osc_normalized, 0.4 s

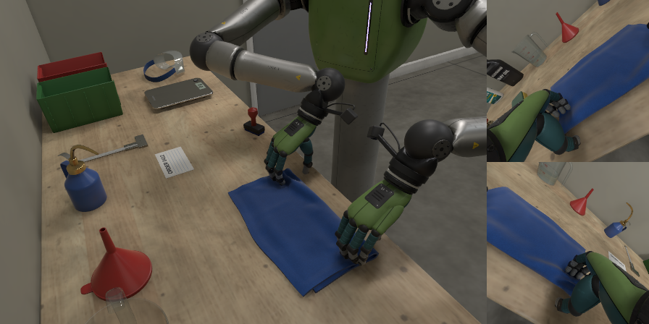R 428 72 921, -2 1 -100, 94 -35 -2, 53, tips 15 13 125, 21 81 125, 4 81 125, -13 82 122, -28 83 109. L 512 303 921, -2 1 -100, -94 35 2, 54, tips 14 -13 124, 21 -82 125, 5 -82 125, -12 -81 122, -28 -84 109. Camera 987 522 1476, -55 -61 -58, -70 71 -9

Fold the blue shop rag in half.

[-0.024, 0.008, 0.000, 0.000, 0.000, 0.000, -0.10, 0.000, 0.000, 0.000, 0.000, -0.002, 0.007, -0.007, -0.005, 0.000, 0.000, 0.000, 0.000, 0.000, 0.000, 0.000, -0.025, 0.006, 0.005, 0.000, 0.000, 0.000, -0.12, 0.000, 0.000, 0.000, 0.000, 0.000, 0.006, -0.007, 0.001, -0.001, 0.000, 0.000, 0.000, 0.000, 0.000, 0.000]
